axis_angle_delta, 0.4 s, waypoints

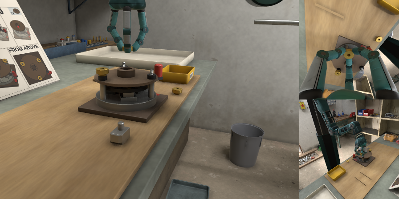R 486 184 147, 0 1 -100, -98 -19 0, 22, tips 0 -20 152, 16 9 152, -17 10 153. Base. Camera 21 681 237, 58 -74 -34, -78 -62 2

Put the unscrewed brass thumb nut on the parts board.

position: 2.0 -4.7 -2.7; rotation: -0.03 0.01 -1.00 16.9; gripper: 0.7; thumb: 0.0 1.0 -0.4; index: -1.3 -0.7 -0.6; middle: 1.3 -0.9 -0.7
base: 0.0 0.0 0.0
